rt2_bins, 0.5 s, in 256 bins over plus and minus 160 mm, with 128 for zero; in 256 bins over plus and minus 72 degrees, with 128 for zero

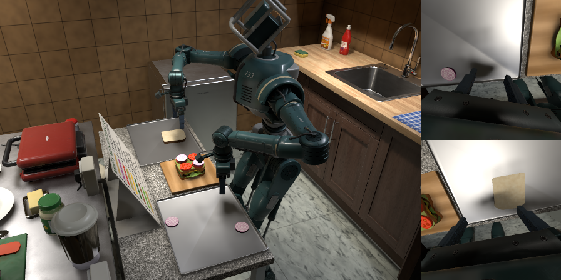R 392 -119 132, 0 0 -100, 10 -100 0, 110. L 311 347 94, 0 0 -100, -23 -97 0, 60. Base. Camera 601 1332 915, -21 -83 -52, -97 24 0

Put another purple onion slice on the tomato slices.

0 128 128 128 128 128 128 0 107 214 115 127 128 154 115 128 128 128
